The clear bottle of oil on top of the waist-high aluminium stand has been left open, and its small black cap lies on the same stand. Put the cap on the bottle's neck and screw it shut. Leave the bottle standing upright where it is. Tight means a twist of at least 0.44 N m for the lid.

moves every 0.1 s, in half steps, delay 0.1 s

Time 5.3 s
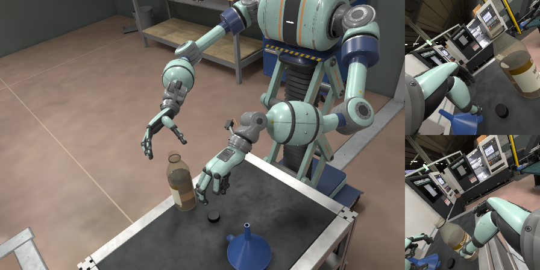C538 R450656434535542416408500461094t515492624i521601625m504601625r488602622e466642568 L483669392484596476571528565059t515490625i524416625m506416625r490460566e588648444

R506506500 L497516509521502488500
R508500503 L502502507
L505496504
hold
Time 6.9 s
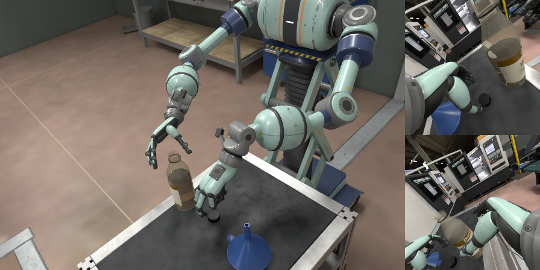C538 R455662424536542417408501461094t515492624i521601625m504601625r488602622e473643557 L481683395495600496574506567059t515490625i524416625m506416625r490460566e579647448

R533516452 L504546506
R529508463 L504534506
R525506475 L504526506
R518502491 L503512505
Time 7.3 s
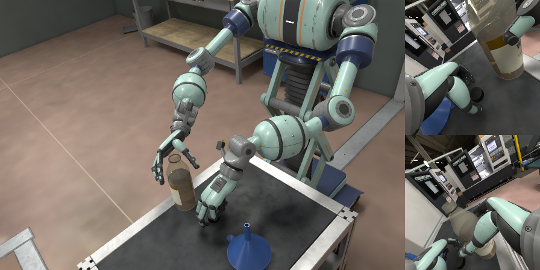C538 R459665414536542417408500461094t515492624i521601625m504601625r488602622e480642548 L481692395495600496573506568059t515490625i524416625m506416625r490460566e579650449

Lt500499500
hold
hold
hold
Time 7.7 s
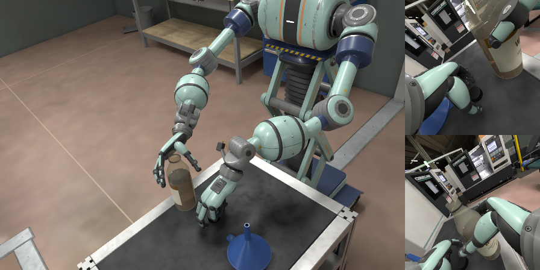C538 R460665412535542416408500461094t515492624i521601625m504601625r488602622e482641545 L481693395495600496574506567059t514490624i524416625m506416625r490460566e579650450

hold
R511502506 Lt501498500
hold
Lt502498500
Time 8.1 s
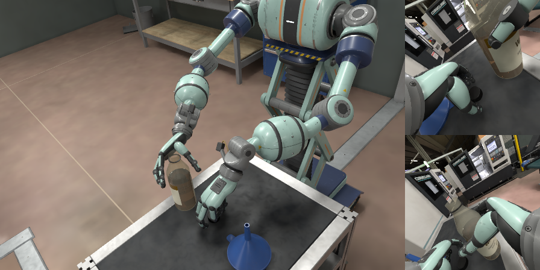C538 R460665412535542416408500461094t515492624i521601625m504601625r488602622e482641545 L481693395495600496574506567059t514490624i524416625m506416625r490460566e578650450

R510504508
hold
hold
Rt500504500i500496500m500497500r500497500 L506502508t501495500i500504500m500504500
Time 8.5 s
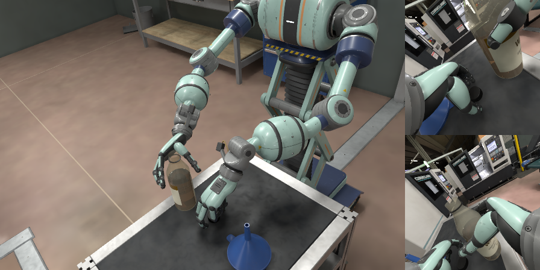C538 R460665412535542416408500461094t515492624i521601625m504601625r488602622e482641544 L481693395495600496574506567059t514490624i524416625m506416625r490460566e578650450

Rt500506501i500497501m500499500r500494500 L505496510i500502500m500502500
Rt500516502i500492501m500496500r500494500 L503494510t501486499i499507500m500507499r500500498
Rt500502500i500498500r500499500 Lt502475496i499512499m500512498r500500497
Rt500501499i500499499m500495500r500498500 Lt502469492i499517497m500516496r500500497
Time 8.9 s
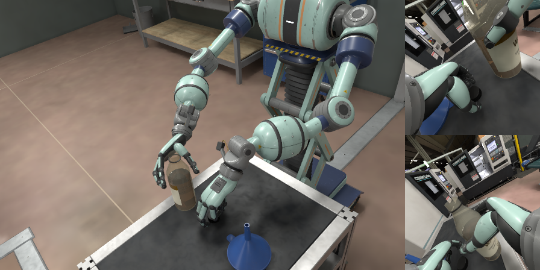C538 R460665411535542416408500461083t515500625i521597626m504599625r488596622e482641544 L481693396495600496574506568049t515483624i524420625m506420625r490460566e579650450

Rt500499499i500500499m500495500r500495500 Lt499507501i501499500m500499501r500500502
Rt500503499i500497499m500495500 Lt499502501i500502500m500502500r500500502
Rt500505500i500496500m500495500r500495500 Lt501488497i499508499m500508498r500499499
Rt500505500i500495500m500495500r500495500 Lt503473492i498515497m500514496r500500497
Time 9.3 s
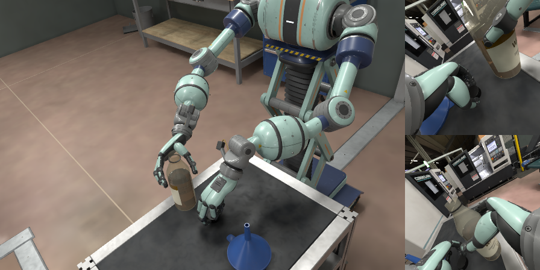C538 R460665411535542416408500461075t515503624i521593625m504593625r488592622e482641544 L481693396495600496573507568034t515475623i524427625m506426625r490460566e580650450

Rt500506500i500494500m500495500r500495500 Lt502474491r500500497
R513500511i500495500m500495500r500495500 L505496504t502474491i499515497m499514496r500500497
Rt500504500i500495500m500495500r500495500 Lr500500497
Rt500505500i500497500m500499500r500499500 Lr500500497
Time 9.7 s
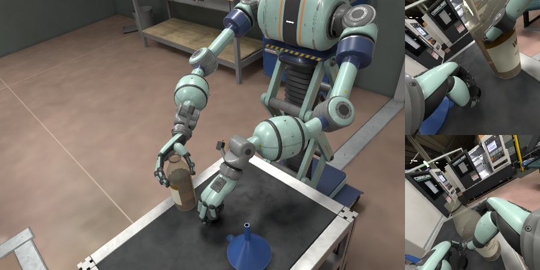C538 R459665411535542416408500461063t515509624i521587625m504587625r488587622e482641544 L481693396495600496573507568028t515471623i524430625m506428624r490459562e580650450

Rt501518499i500491500m500497500r500498500 Lr500499497
Rt502530495i500485499m500493499r500497500
Rt502533494i500483499m500491499r500495500
Rt502533493i499481498m500489498 Lr500499498
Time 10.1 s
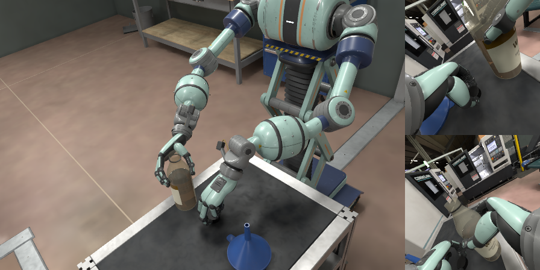C538 R460665411535542416408500461060t515511624i521586625m504586625r488586622e482641544 L481693396495600496573507568027t515472623i524431625m505429624r490458558e580650450

hold
hold
L505494504
L505474504
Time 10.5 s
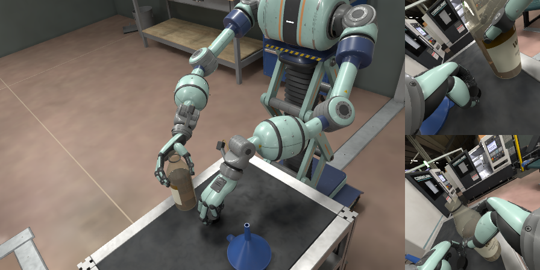C538 R460665411535542416408500461059t516511624i521585625m504586625r487586622e482641544 L481693396495600496573507568027t515472623i524431625m505429624r490458556e580650450

L503450503
L503428503
L505410504
L505392504
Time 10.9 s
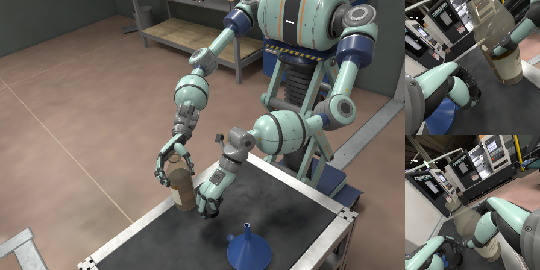C538 R460665411535542416408500461059t516511624i521585625m504586625r487586622e482641544 L481683396495600496574507567027t515472623i524431625m505429624r490458556e580647448

L503382503
L503376503500496500500e460424495
L503374505500490500500e458420500
Rt500532493 L497374509500480500500e445416513
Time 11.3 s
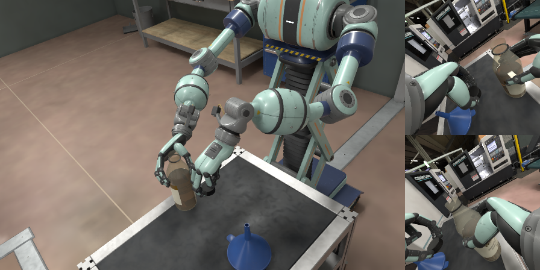C538 R460665411535542416408500461059t516511624i521585625m504586625r487586622e482641544 L481658396495600496573507568027t515472623i524431625m505429624r490458556e577636445

L482382521500474500500e431414529
L457414540500472500500e414418549
L433452560500472500500
L429488565498476499500
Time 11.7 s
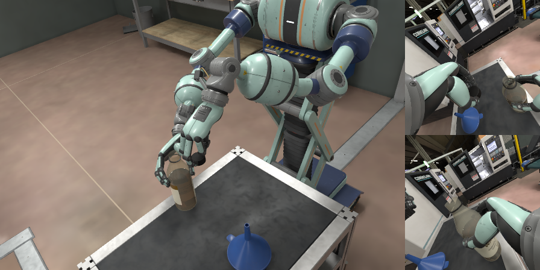C538 R460665411535542416408500461059t515511624i521585625m504586625r487586622e482641544 L476634400495600495559507580027t515472623i524431625m505429624r490458556e567620448

L440512558498482499500
L460524543500488500500
L477526530499494502500
L494516517
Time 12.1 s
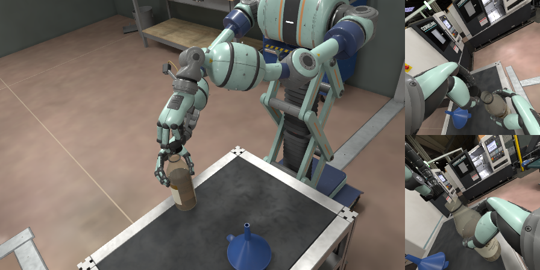C538 R460665412535542416408500461059t515511624i521585625m504586625r487586622e482641544 L461635411497600494547506588027t515472623i524431625m505429624r490458556e553614460

hold
hold
hold
hold
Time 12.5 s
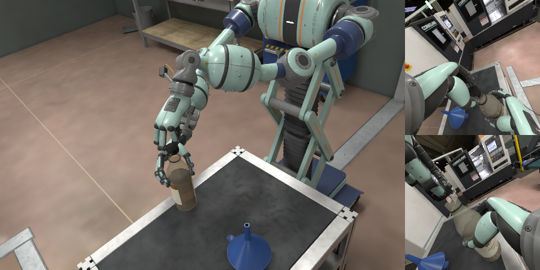C538 R460665411535542416408500461059t515511624i521585625m504586625r487586622e482641544 L459637412497600493546507588027t515472623i524431625m505429624r490458556e551614462

hold
R513500513 Li497514495m501512496r499499500
hold
hold
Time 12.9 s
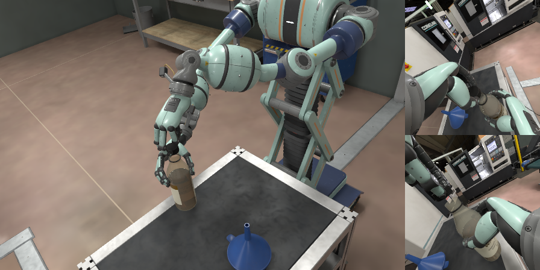C538 R460665412535542416408500461059t515511624i521585625m504586625r487586622e482641545 L459637412497600494546507588027t515472623i524431625m506429624r490457556e551614462

hold
L509500510493500508500e501502498
L513502513488500517500e520528477
L516506514487500521500e522544478
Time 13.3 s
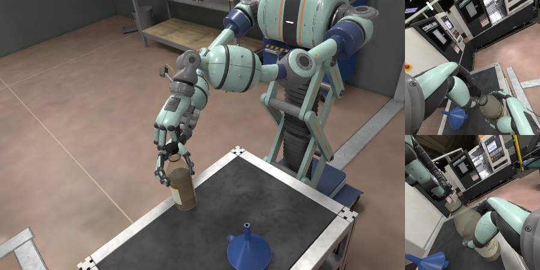C538 R459665412535542416408500461059t515511624i521585625m504586625r487586622e482641545 L459638413493599490546512588028t515472624i523431625m506429624r489457556e556619457

L514506515484500522500
L511508517485500520500
L507508511
L504508506
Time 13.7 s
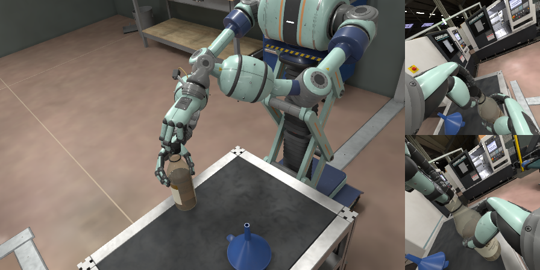C538 R460665412535542416408500461059t515511624i521585625m504586625r487586622e482641545 L461639414479596479543528586028t515472624i523431625m506429624r489457556e562628453

L503506503
L503504503
L500502500
L498498499
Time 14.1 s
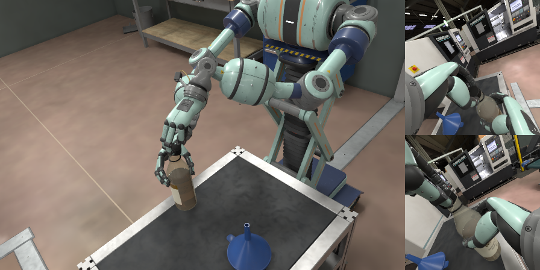C538 R460665412535542416408500461059t515511624i521585625m504586625r487586622e482641545 L461641414478595479542528586028t515472624i523431625m506429624r489457556e563629453

L498496499
L497498501501502498500
L498498499506500489500
L498500499513500481500
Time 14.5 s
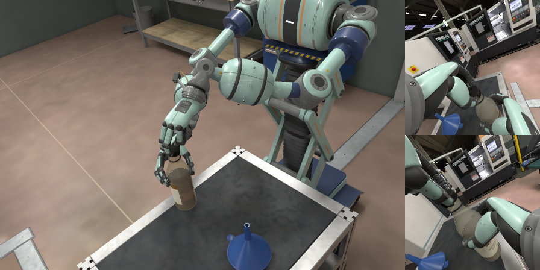C538 R460665412535542416408500461059t515511624i521585625m504586625r487586622e482641545 L459641413480596480544527586028t515473624i523431624m506429624r489457556e560627454

L500502500516500478500t503472490i498513497
L503504503513500479500
L507508504509500486500
L509510505506500494500
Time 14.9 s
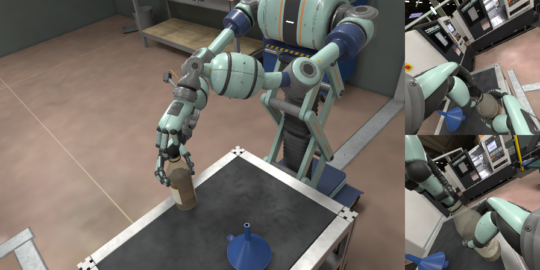C538 R460665412536542417408500461059t515511624i521585625m504586625r487586622e482641545 L459642413496599491546510588028t515472624i523430625m506429624r489457556e553618460

L509506505
L509504505502500501500
hold
hold
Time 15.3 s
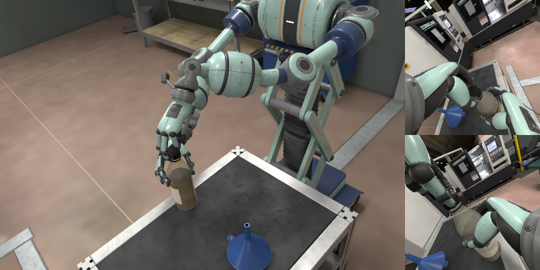C538 R460665412535542417408500461059t515511624i521585625m504586625r487586622e482641545 L459643413497600493546507588028t515472623i523430625m506429625r489457556e553618461

L508504503499528502500
L510504501500556500500
L511504498500572500500
L510504501500582500500e514486484
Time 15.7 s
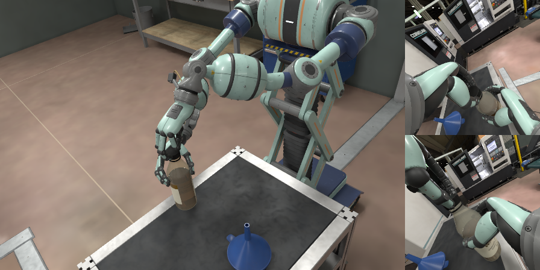C538 R460665412536542416408500461059t515511624i521585625m504586625r487586622e482641545 L459643413496600494564507577028t515472624i523430625m506429625r489457556e557621457

L509504503500578500500e503466492
L508504501500562500500e483460511
L510502501502550501500t502477492i499512497m500511497
L511502506502532501500t500490497i500505499m500505499
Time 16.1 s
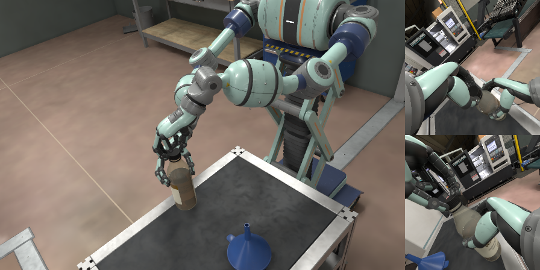C538 R460665412535542416408500461059t515511624i521585625m503586625r487586622e482641545 L460643413494600497595507532028t516472624i523430625m506429625r489457556e562618452

L510502508t499500500i499500500m500499500
Lt499500500i500499500
L510500508t499500500m500499500
Lt499500500i500499500m500499500
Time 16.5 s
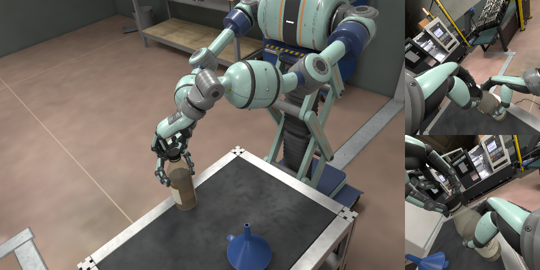C538 R460665412535542416408500461059t515511624i521585625m503586625r487586622e482641545 L460643413493600499598507518031t516474624i523429625m506428625r489457556e560616453

L512498508499496502500t499501500i500498500m500497500
L510498508499482502500t499507500i500494500m500494500r500501502
L506498506499464504500t499513500i500491500m500491500r500502505
L504498508499446504500i500492500r501503507
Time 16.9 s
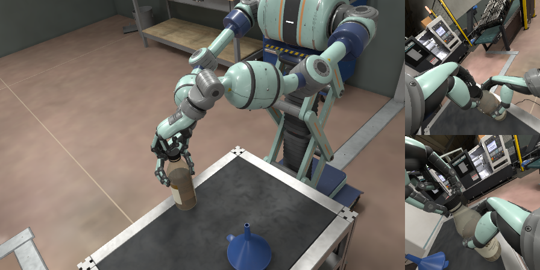C538 R460665412535542417408500461059t515511624i521585625m503586625r487586622e482641545 L460643412493600499597507524037t515477624i523426625m506424625r489457556e561617452

L504500508499432502500t500506500i501496500r501502506
L502498507499426502500i501500500m500500501r500501504
L501500509499424504500r500500503
L503500510497434501500m500501500
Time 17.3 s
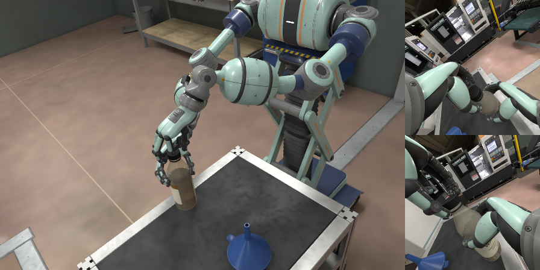C538 R460665412535542416408500461059t515511624i521585625m503586625r487586622e482641545 L459644412493600494574509567054t515487624i524419625m506418625r490460564e561619453

Rt500532493m501489499r501495499 L504500508498446499500
L506500508500454500500
Re514490484 L509502510500462500500e442456571
L512500508498478499500
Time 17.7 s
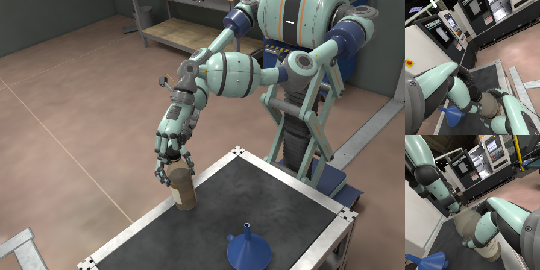C538 R460665412535542416408500461059t515511624i521585625m504586625r487586621e482641545 L459644413497600491535510593054t515488624i524419625m506419625r490460566e550613463

hold
hold
L512500508
hold
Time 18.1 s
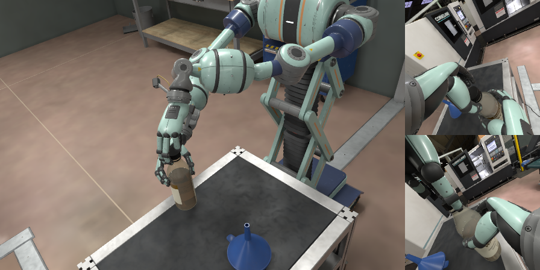C538 R460665412535542416408500461059t515511624i521585625m504586625r487586621e482641545 L459644412498599489528511595054t515488624i524419625m506419625r490460566e549612464

Lt500498500i500502500m500502500
Lt500495500i500504500m500505500
Lt500491500i499504500m500504500r500500499
Lt500499500i500501500m500501500r500500501
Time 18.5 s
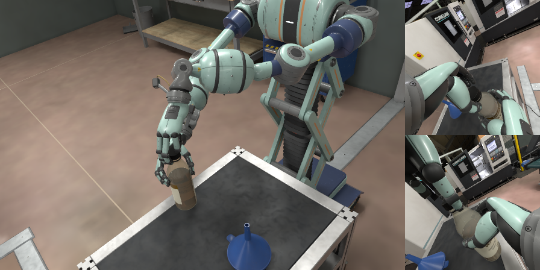C538 R460665412535542416408500461059t515511624i521585625m504586625r487586621e482641545 L459644412498599489529511595047t515484624i524422625m506422625r490460566e549612464

Lt500498500i500502500m500501500r500500501
Lt500501500i500501500
Lt500499500i500502500m500502500
Lt500496500i500504500m500504500r500500499
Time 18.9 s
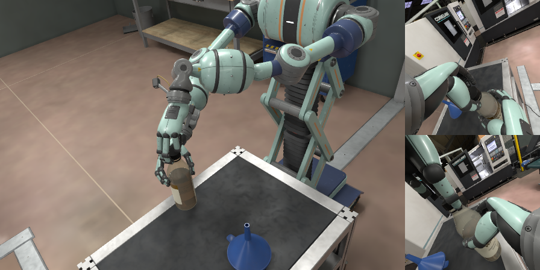C538 R460665412535542416408500461059t515511624i521585625m504586625r487586621e482641545 L459644412498599489529511595043t515482624i524424625m506424625r490460567e549612464

Li500505500m500505500
Lt500496500i500505500m500505500
Lt500496500i500505500m500504500
Lt500501500i500505500m500504500
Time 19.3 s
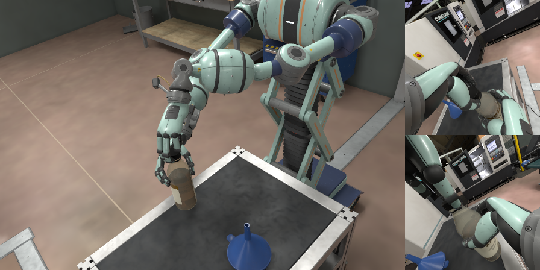C538 R460665412535542416408500461059t515511624i521585625m504586625r487586621e482641545 L459644412498599490529511595034t515479624i524430625m506429625r490460566e549612464

Li500505500m500505500
Li500505500m500499500
Li500505500
Lt500498500i500501500m500501500
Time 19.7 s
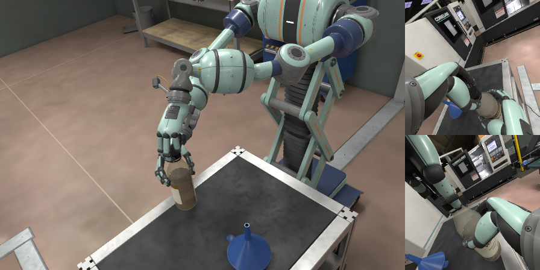C538 R460665412535542416408500461059t515511624i521585625m504586625r487585621e482641545 L459644412498599489529511595032t515480624i524435625m506432625r490460566e549612464

L512500508500504500500t501489498i499504498m500507498r500500499
L510500508500520500500t501484497i499506498m500509498r500500497
L511498506501536503500t501484497i499508498e516510478
L511498504501554503500t500482496i499509497m499509497r500500497e531516466
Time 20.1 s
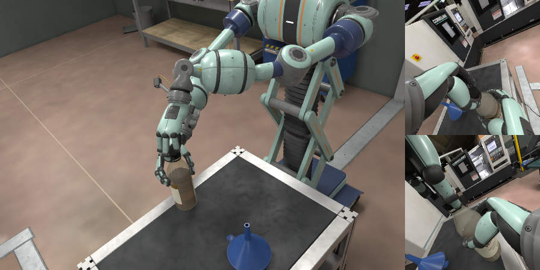C538 R460665412535542416408500461059t515511624i521585625m504585625r487585621e482641545 L458644413497599490538511592028t516477624i524436625m506433625r490460564e554615459

R514500509502498501500 L511498504500572500500t500480495i498511497m499511496r500500497e534516467
L509498503500582500500t500477493i498512496m499512495
R511500510 L508498503500582500500t501474492i498513496m500513495r500500497e509498492
L508500503500574500500t501471490i498514495m500514494e494478504
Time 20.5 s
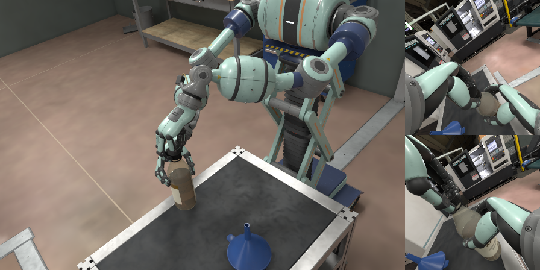C538 R460665412536543417408500461059t514511624i521585625m504586625r488586621e482641545 L459644413493599493576510564027t516477624i524437625m506433625r490460561e562618451

Re513488481 L510498501501564503500r500499497e477472518
L510498501501548503500t500483496i498509498m500509497r500500499
Lt500497500i500501500m500502500r500500501
L510498508t500501500i500499500m500499500
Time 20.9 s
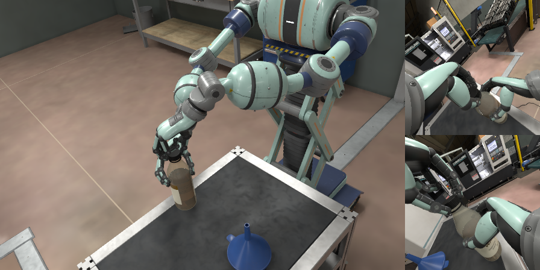C538 R460665411536542417408500461059t515511624i521585625m504586625r488586621e482641545 L459644412490599498597511522027t516476624i524437625m506433625r490459558e564615450

Rt502533493m501490499r501494500
Lt499500500i500499500m500499500
Lt499500500m500499500
L509498505500490500500t499503500i500496500m500496500
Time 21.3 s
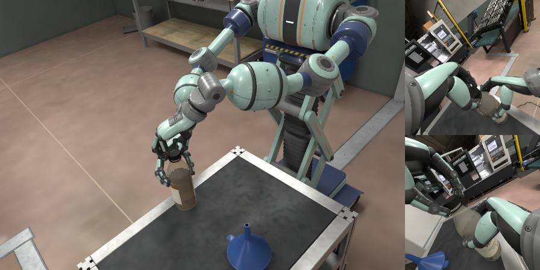C538 R460665412536543417408500461059t515511624i521585625m504586625r488586621e482641545 L459644412489599498597511520031t517479624i524435625m506432625r490459559e564615450

L506498506500466500500t498507500i500488500m500492500r500501503
L506496508499446502500t498511500i499483499m500490500r500501505
L505494510499436502500t499507500i499489500m500492500r500500505
L506496508500430500500t500502500i500496500
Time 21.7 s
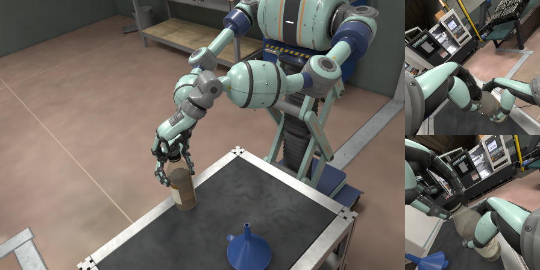C538 R460665412536543417408500461059t515511624i521585625m504586625r488585621e482641545 L459645412490599496590511542048t515486625i524423625m506424625r490460562e566616448

L504496508500432500500t500499500r500500502
L501498509500442500500i500501500
L504498508500452500500r500500501
L508498507500456500500
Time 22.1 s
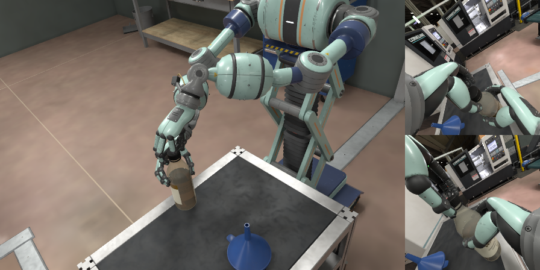C538 R460665412536543417408500461059t515511624i521585625m504586625r488585621e482641545 L459644412494599491559511580054t515488625i524419625m506419625r490460565e560613453

L510502508500456500500
L509500510500464500500
L509498510500482500500
hold
